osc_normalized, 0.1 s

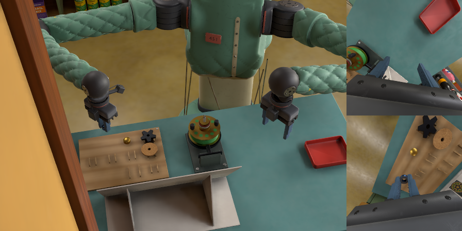R 678 -371 110, 0 0 -100, 50 86 0, 19. L 689 212 202, 0 0 -100, 62 79 0, 75. Camera 1808 104 1514, -65 -13 -75, -16 99 -4

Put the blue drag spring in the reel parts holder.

[0.001, 0.001, -0.047, 0.000, 0.000, 0.000, 0.75, 0.001, 0.000, 0.000, 0.000, 0.000, 0.000, -0.37]
